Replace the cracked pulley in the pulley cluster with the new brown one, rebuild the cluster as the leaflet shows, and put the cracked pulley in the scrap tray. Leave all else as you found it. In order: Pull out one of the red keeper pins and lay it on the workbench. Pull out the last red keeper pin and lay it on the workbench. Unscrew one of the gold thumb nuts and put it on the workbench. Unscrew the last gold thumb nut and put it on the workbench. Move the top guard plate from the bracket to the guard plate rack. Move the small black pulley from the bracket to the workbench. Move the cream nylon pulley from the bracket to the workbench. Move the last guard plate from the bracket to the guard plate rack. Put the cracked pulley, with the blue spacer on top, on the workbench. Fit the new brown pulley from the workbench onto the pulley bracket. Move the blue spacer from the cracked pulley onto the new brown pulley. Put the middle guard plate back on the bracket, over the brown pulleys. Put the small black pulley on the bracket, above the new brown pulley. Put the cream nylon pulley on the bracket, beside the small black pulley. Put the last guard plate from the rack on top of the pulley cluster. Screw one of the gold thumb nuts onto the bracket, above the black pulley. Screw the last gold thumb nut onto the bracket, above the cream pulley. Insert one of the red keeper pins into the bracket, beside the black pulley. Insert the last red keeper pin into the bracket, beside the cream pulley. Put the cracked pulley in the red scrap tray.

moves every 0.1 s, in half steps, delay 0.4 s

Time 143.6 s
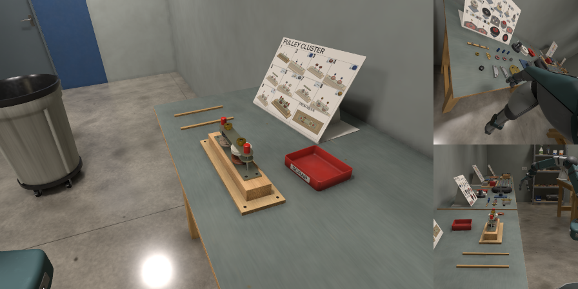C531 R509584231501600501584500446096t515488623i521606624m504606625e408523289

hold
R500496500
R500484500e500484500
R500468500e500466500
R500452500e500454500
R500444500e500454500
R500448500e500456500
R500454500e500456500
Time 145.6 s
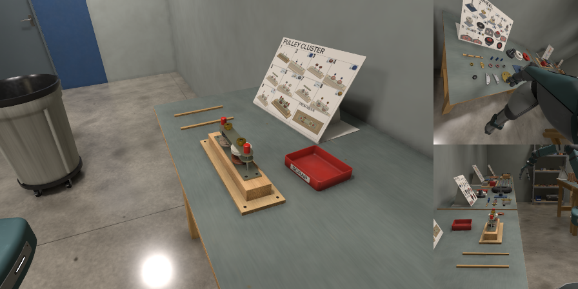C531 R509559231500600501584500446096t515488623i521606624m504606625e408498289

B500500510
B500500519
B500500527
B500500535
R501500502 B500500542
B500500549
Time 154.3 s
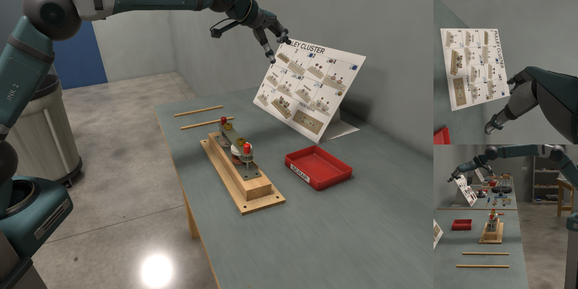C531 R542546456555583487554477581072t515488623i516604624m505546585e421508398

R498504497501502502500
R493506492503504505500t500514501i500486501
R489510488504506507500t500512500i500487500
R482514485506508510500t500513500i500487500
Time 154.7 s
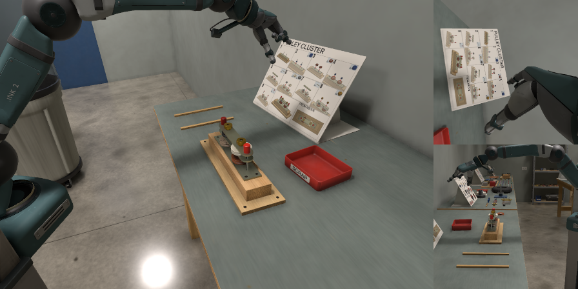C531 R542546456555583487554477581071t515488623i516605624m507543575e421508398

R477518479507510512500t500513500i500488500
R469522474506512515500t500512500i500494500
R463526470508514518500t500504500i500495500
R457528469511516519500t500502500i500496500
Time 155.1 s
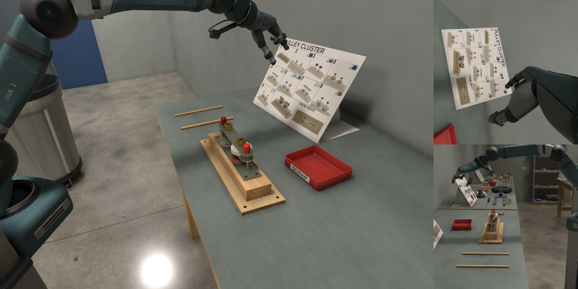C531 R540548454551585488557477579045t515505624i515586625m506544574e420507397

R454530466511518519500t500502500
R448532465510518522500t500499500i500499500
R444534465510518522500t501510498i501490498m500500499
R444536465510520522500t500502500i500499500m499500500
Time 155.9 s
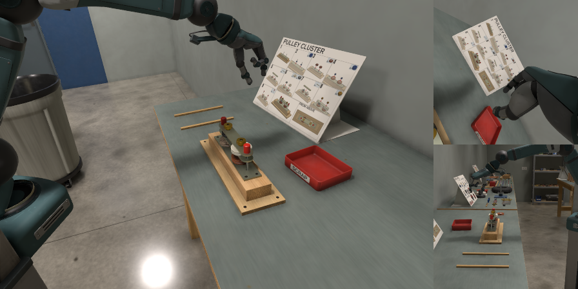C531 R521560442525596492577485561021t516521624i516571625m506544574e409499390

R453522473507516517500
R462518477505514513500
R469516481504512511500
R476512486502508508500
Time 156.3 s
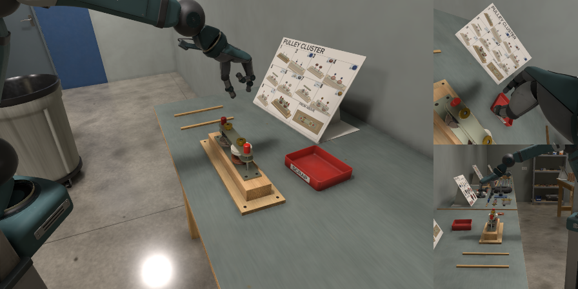C531 R510567435511599496587492549023t515520624i515573625m506544574e403495386

R485506490501506506500
R493502495
hold
hold
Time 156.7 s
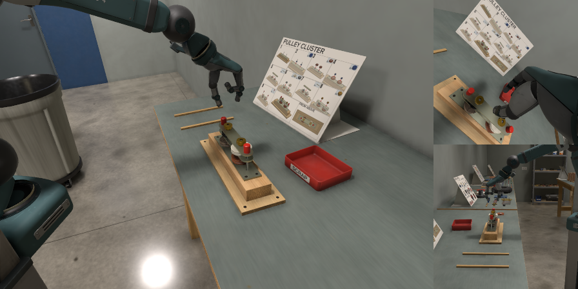C531 R501571430501600500592499539024t515520624i515574625m506544575e397493383

R500500500
hold
R498502501499498498500
R498504505496492497500
R497504511492486498500
R497506511491484496500
R497508511491484496500
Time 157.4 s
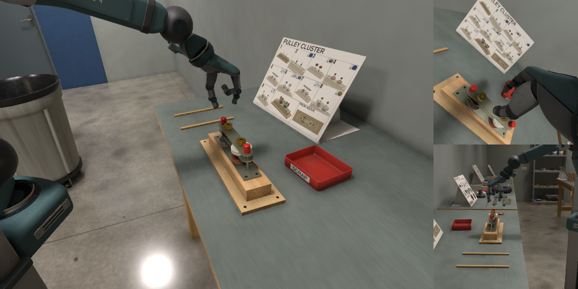C531 R500571429500600500592500538024t515520624i515574625m506544575e397493383

R495508512490482494500
R494508515490480494500
R494508515489480492500
R493510516489480492500
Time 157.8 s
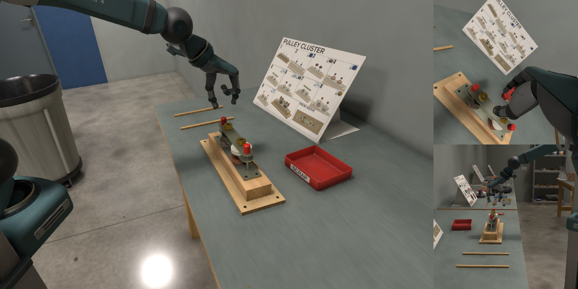C531 R500572431502600495589500546024t515520624i515574625m506544575e397493384

R493510516489478492500
R491512517489478492500
R494512517490478490500
R494512517490478490500
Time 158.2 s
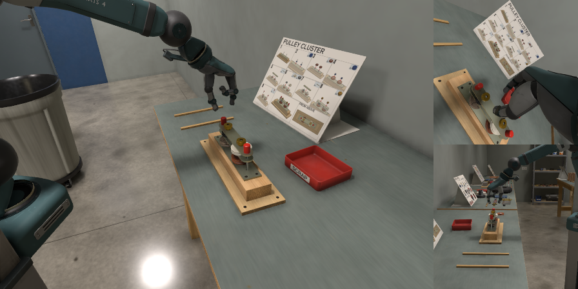C531 R499574433508599489582500557024t515520624i515574625m506544575e398493384

R491510517490478490500
R490512515489478488500
R490512515490478487500
R490512515490480487500
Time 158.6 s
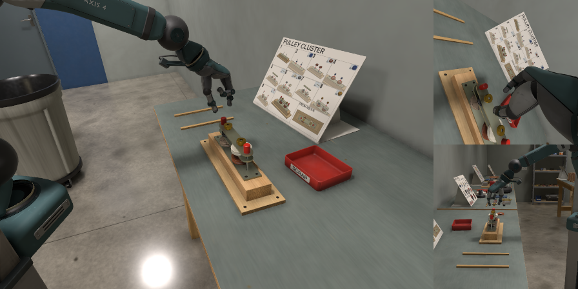C531 R498576436516597483572500569024t515520624i515574625m506544575e397493385

R491512517491480489500
R491512517492482486500
R492512514492482486500
R492512514493482488500
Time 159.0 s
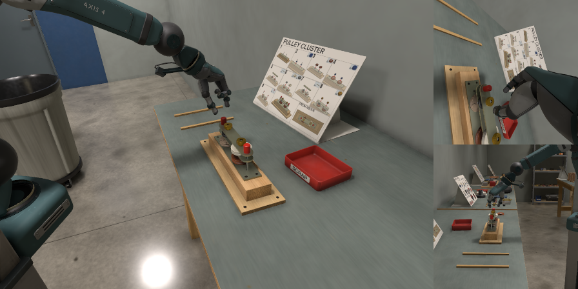C531 R497579439528594479560500580024t515520624i515574625m506544575e397493386

R492512514493484488500
R492512514495486487500
R492512514495486487500
R492512514496486489500
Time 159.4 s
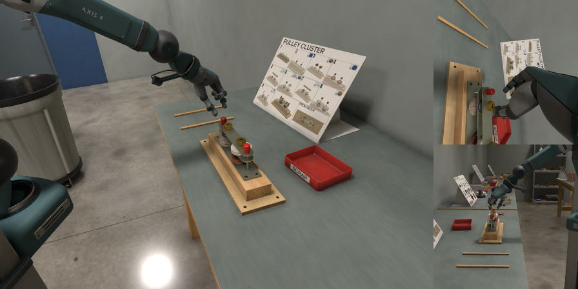C531 R496581442539589478549500587024t515520624i515574625m506544575e396493386

R491512512494488490500
R492510511496488489500
R493508508497490490500
R494508510497492490500
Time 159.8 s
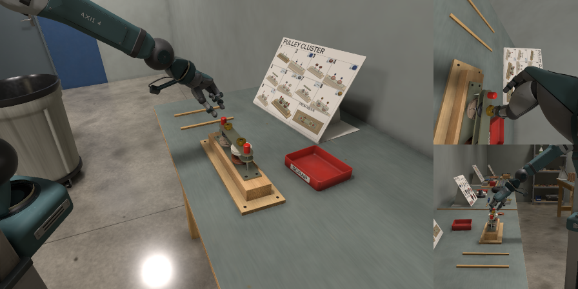C531 R494583444550584479539500592024t515520624i515574625m506544575e395493387

R494508510498492492500
R495508507499494494500
hold
hold
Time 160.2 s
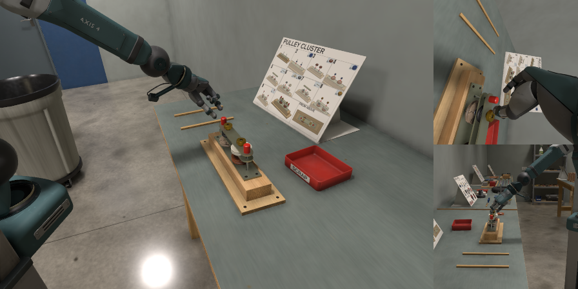C531 R493585447558580481531500595024t515520624i515574625m506544575e395493388

hold
R503504498
R508508498
R512514498500502500500
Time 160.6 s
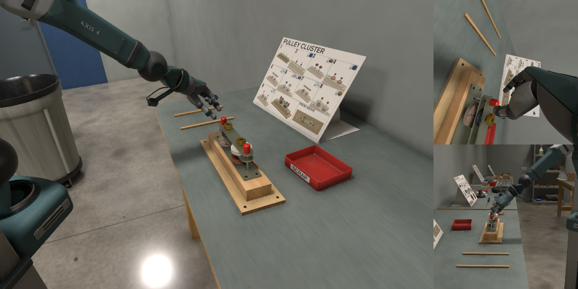C531 R492586448562577483527500596024t515520624i515574625m506544575e395493388

R514516497
R512518498500502500500
R512516498
R512514498500502500500
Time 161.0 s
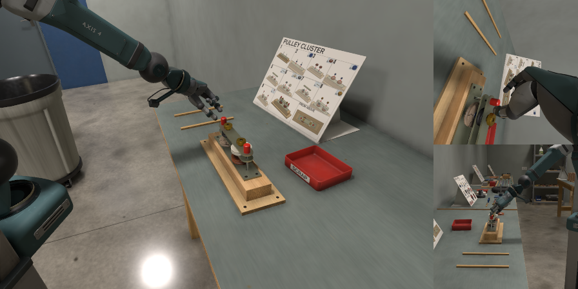C531 R493588448562577483527500596024t515520624i515574625m506544575e396493389

R510512497
R506506499
R502502499
hold
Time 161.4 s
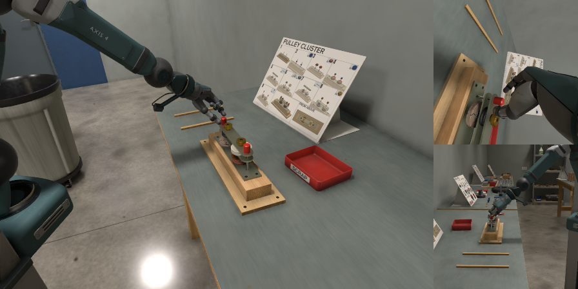C531 R496591447562577482529500596024t515520624i515574625m506544575e399495390

hold
Rt500506500i500495500
hold
Ri500495500
Rt500505500i500495500
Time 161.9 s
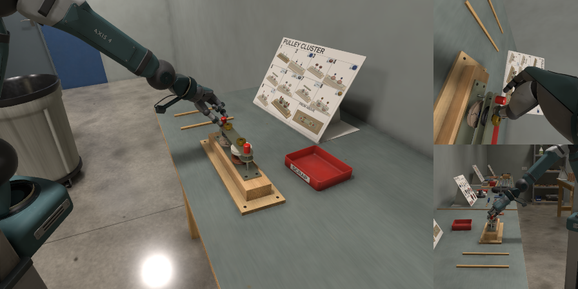C531 R497592447561577481529500596024t515520624i515574625m506544575e401495391

Rt500504500i500495500
Rt500504500i500495500
Rt500504500i500495500
Rt499504500i500495500
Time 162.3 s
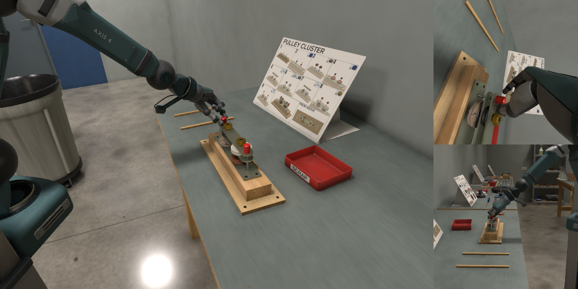C531 R497592447561577481529500596016t515525624i515569625m506544575e401495391

Rt499500500i500494500
Rt500499500i501494500
Ri501494500
Rt501508498i501495498m500500499
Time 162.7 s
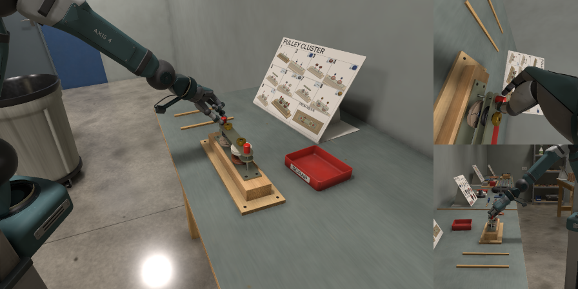C531 R497592447561577481529500596009t515529625i515563626m506544575e401495391

Rt501517495i502488495m500500497
Rt502522493i503484493
Ri503483493m500500497
Ri503482492m500500497
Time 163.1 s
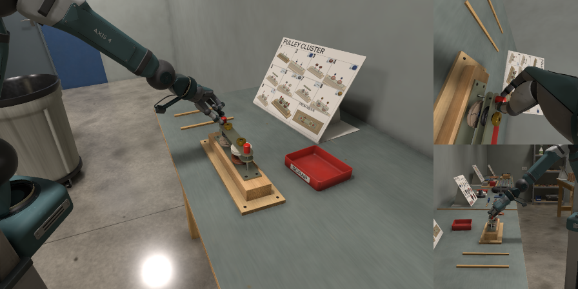C531 R497592447562577481529500596007t515529625i516558626m506544574e401495391

Rt502520493m500500497
Ri503481492m500500497
Rt502521493m500500497
Rt502522492i502480491m500500497
R500498500t502524491i501478490m500500497
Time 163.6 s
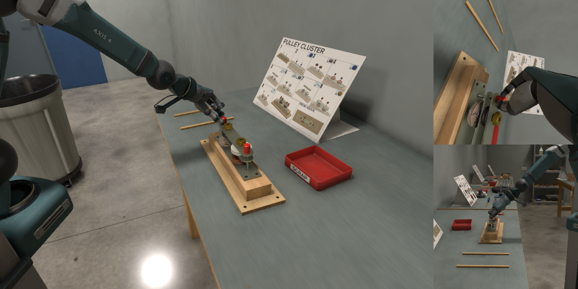C531 R497592447561577481529500596004t516532624i517558625m506544570e401495391

R500496500t503525490i502476489m500500497
R500490500m500500497
R500488500m500501498
R500484500
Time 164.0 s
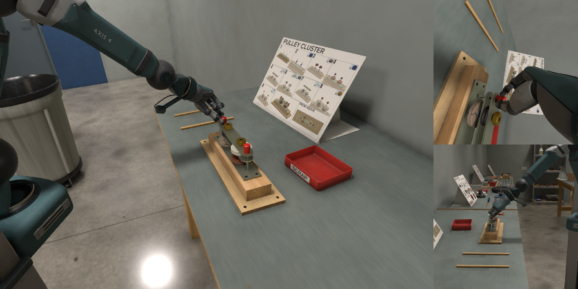C531 R497592447561577481529500596003t515532624i517558625m506544566e401495391

R500482500
R500482500
R500484500
R498484501
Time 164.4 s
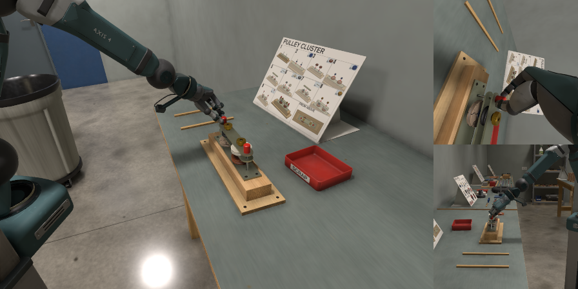C531 R497592447561577481529500596004t517532624i516557625m506545563e400495391

hold
hold
hold
R499492498
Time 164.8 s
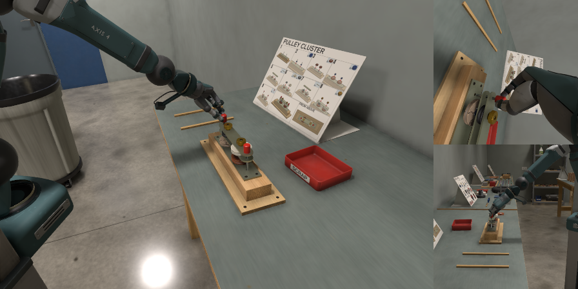C531 R497589447561577481529500596004t517533624i516558625m506545563e399495390

R499488498
R500484500t501525490
R498482501
R498478501
R497476499
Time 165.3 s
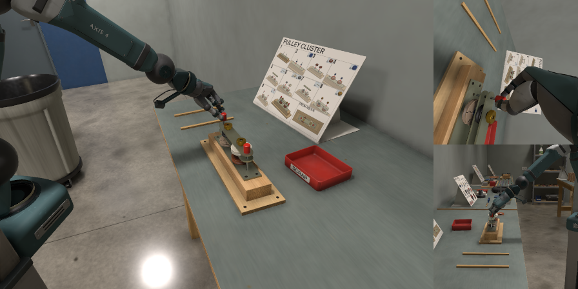C531 R497588447561577481529500596004t517533624i516558625m506545563e399494390

R499476498
R499478498
R500482500
R500484500
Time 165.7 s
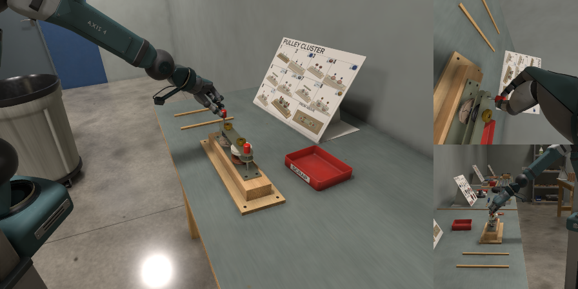C531 R497585447561577481529500596004t517533624i516558625m506545563e398494389

R502488499
R501486497
R502484499500500500500
R500482500
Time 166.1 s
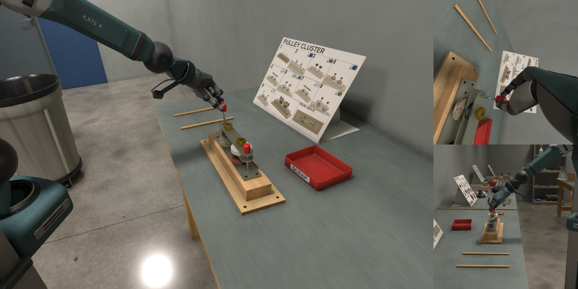C531 R497581447562577481529500596003t515533624i516558625m506545563e396493388

R500482500
R500482500
R500480500
R499482498
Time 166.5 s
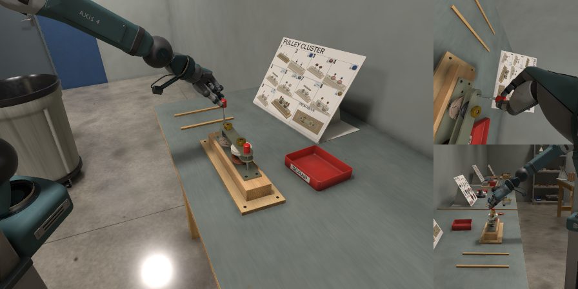C531 R498577447562576481529500596003t515533624i516558625m506545563e394493387

R500486500
R498492501
R499496503
hold
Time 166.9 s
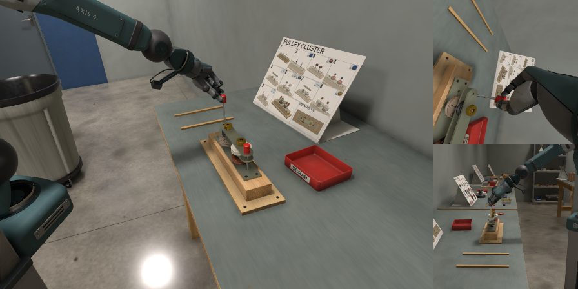C531 R498574447562576481529500596003t515533624i516558625m506545563e393492386

hold
hold
R497500502502502503500
R493500504502504508500
R491500505503504510500
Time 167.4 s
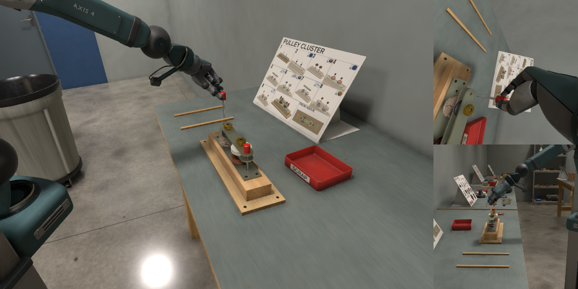C531 R497572447562577481529500596003t515533624i516558625m506545563e392492386

R490500508504506511500
R489502509504506511500
R489504509504506511500
R487504510504506511500
R488504511505508513500
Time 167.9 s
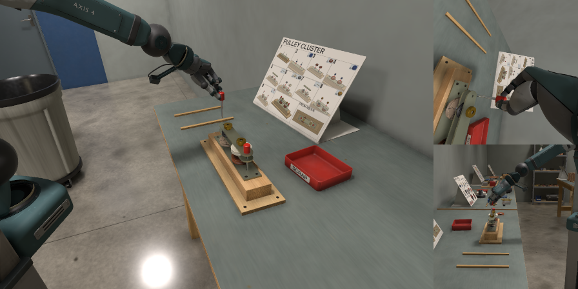C531 R496572448558579481531500595003t515533624i516558625m506545563e392492386

R488502511505508513500
R490502510505510513500
R488502511507510512500
R486504512508512514500
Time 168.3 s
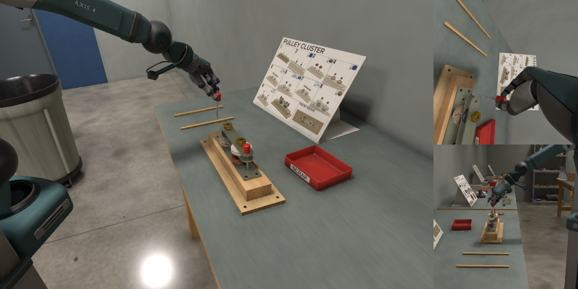C531 R493573449550584481536500593003t515533624i516558625m506545563e392492386

R484502513508512514500
R484502513506512515500
R484504513508514514500
R484504513509516516500
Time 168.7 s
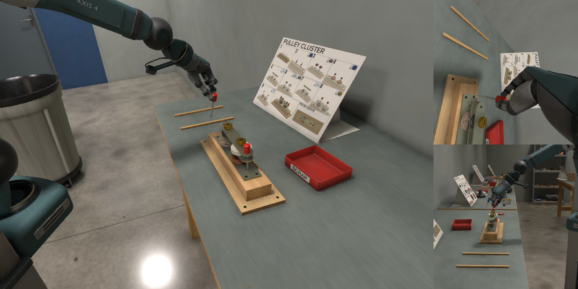C531 R491574452541589481542500591003t515533624i516558625m506545563e393492387

R483504511509516516500
R485506510510516515500
R485508510510518515500
R484506513512520514500
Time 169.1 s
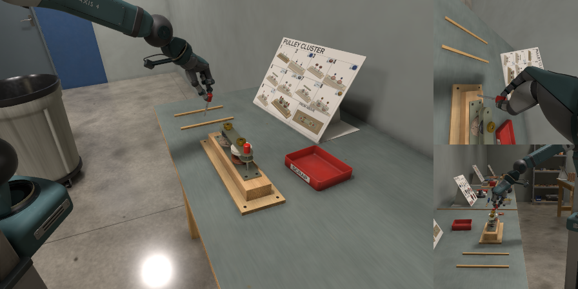C531 R487575454529594483550500587003t515533624i516558625m506545563e393493388

R484506513512520514500
R484508513512520514500
R487512510512522514500
R489516509514524513500
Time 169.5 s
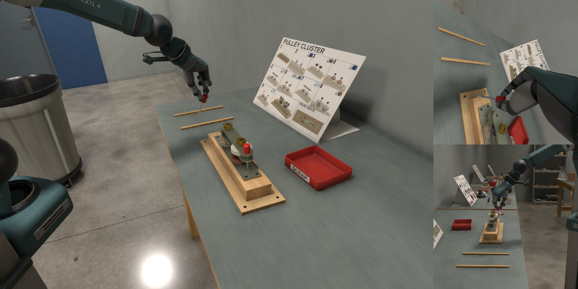C531 R483576457517598487560500580003t515533624i516558625m506545563e394493389

R490518506516524512500
R491520505516524512500
R491524505516524512500
R492524507516524512500
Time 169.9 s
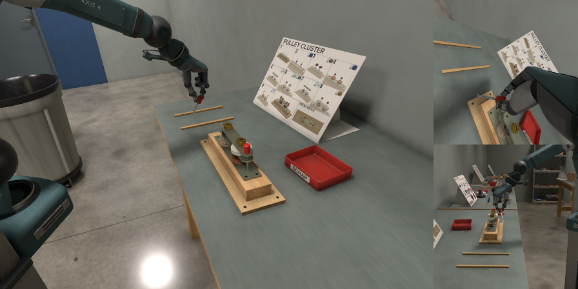C531 R480578459506600494572500570003t515533624i516558625m506545563e394493390

R491524505517524509500
R490522503518524508500
R490522503518524508500
R491522505518522508500
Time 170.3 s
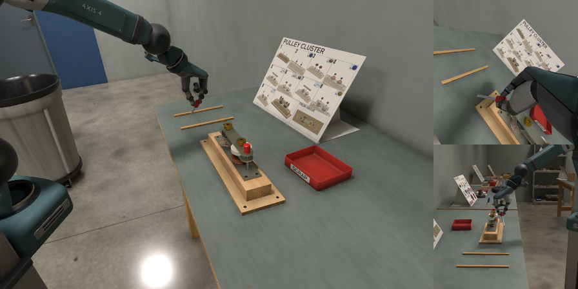C531 R478583461497600504583500556003t515533624i516558625m506545563e394493390

R490524503517520506500
R488524502517520506500
R488522502517518506500
R489522504518518504500
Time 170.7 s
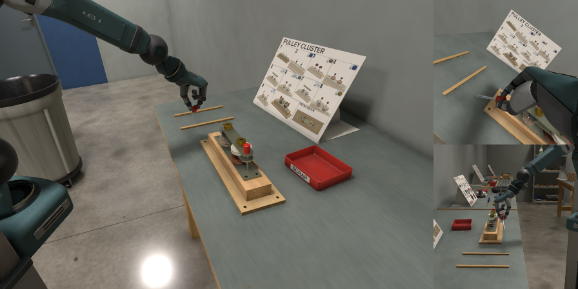C531 R476587462492598518591500540003t515533624i516558625m506545563e394493390

R489524504518516504500
R489526504518516504500
R490526503517514502500
R490524503517514502500
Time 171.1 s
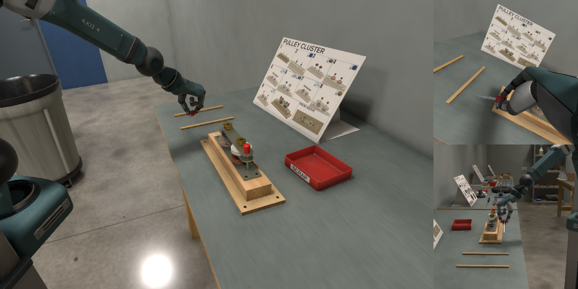C531 R473592464491595531596500527003t515533624i516558625m506545563e395493391

R490522503515512503500
R491520505515512503500
R491520505516510500500
R490520503516510500500
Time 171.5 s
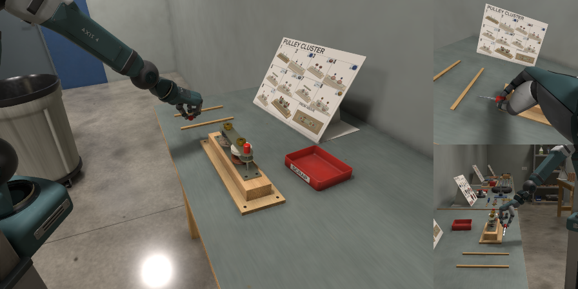C531 R471597465493590544599500516003t515533624i516558625m506545563e395494392

R490520503514508501500
R490518503514508501500
R491518505514508501500
R490518503513506499500
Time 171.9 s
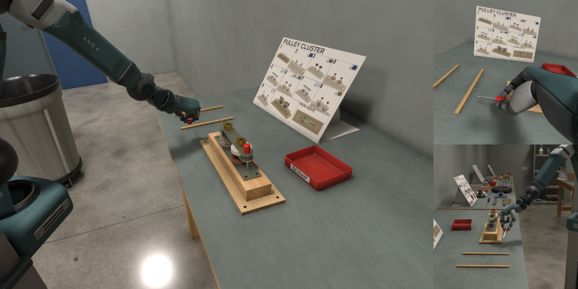C531 R469601466496584554600500507003t515533624i516558625m506545563e397495394

R492520502513506499500
R493522504512504500500
R496530505509504500500
R497540504506502499500
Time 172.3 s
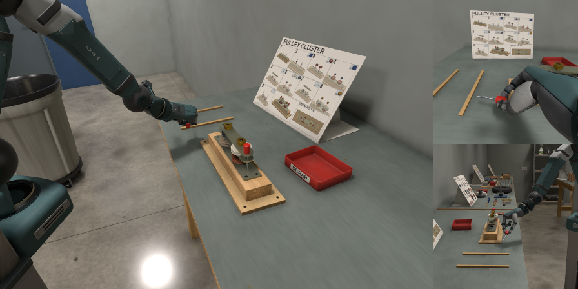C531 R468605467499578563600501501003t515533624i516558625m506545563e399496396

R498546501
R500546500
R500528500
R500512500
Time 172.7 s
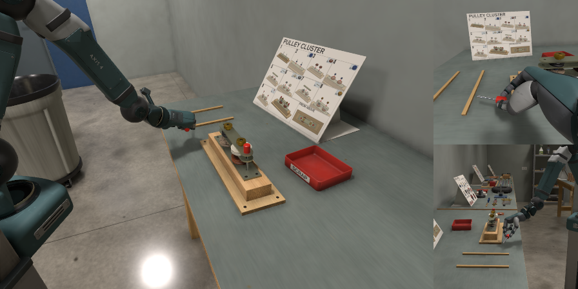C531 R466609468501572569600500498003t515533624i516558625m506545563e402498399

hold
hold
hold
R499500498
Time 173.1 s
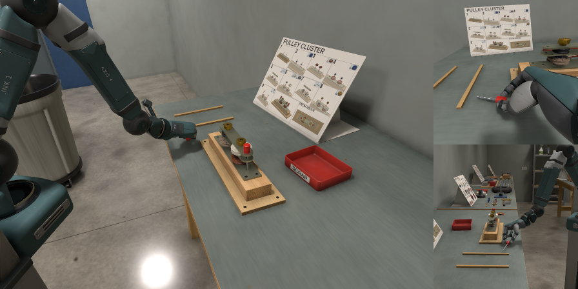C531 R466618468501572570600500498003t515533624i516558625m506545563e408503404

R499502498
R501504497
R502504499
R500504500
R500506500t504524491
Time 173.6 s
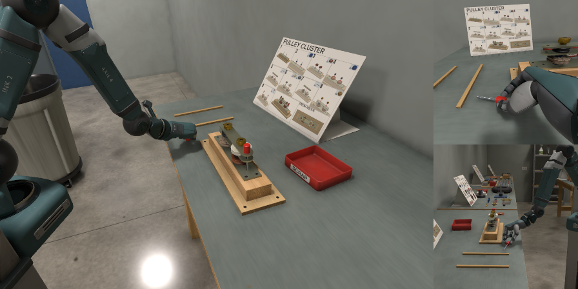C531 R466618468502572570600500498003t515533624i516558625m506545563e408503405

R500506500
R500504500
R501504502
R501506502
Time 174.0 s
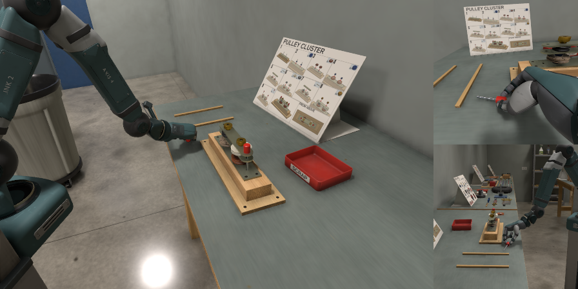C531 R466619468502572570600500498003t515533624i516558625m506545563e409504405

R500500500
hold
hold
hold
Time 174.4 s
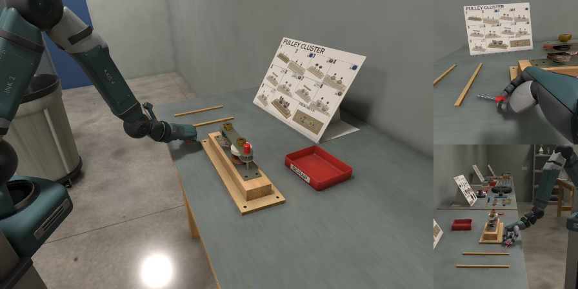C531 R466620468502571570600500498003t515533624i516558625m506545563e409504406

hold
hold
R501500502
hold
R501502502
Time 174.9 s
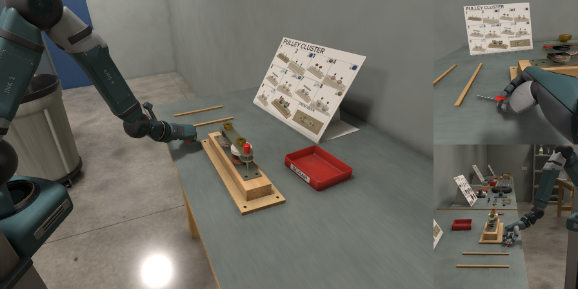C531 R466620468502572570600500498003t515533624i516558625m506545563e409504406

R500504500
hold
R499504498
hold
R500504500
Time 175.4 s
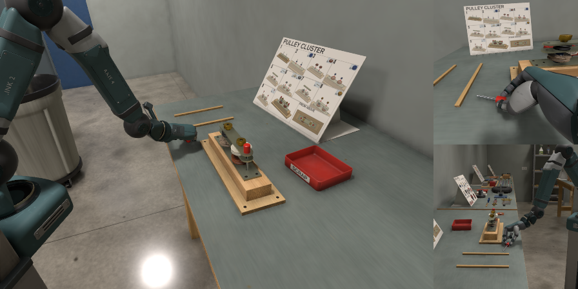C531 R466620468502572570600500498003t515533624i516558625m506545563e409504406

hold
R500500500
hold
hold
